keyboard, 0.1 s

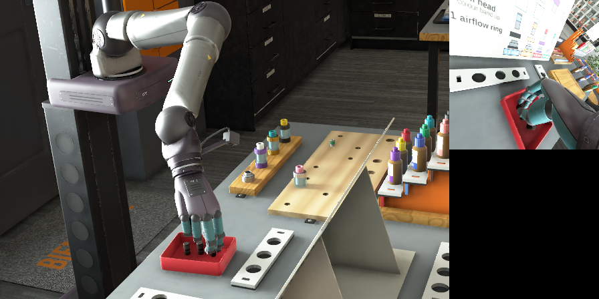R -82 704 1243, 2 100 2, 30 1 -95, 4, tips 15 37 124, 24 57 126, 6 55 125, -10 41 60, -21 40 54. Base. Camera 733, -3 38 92, 100 8 0

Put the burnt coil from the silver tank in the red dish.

> x3 middle 1 0 0
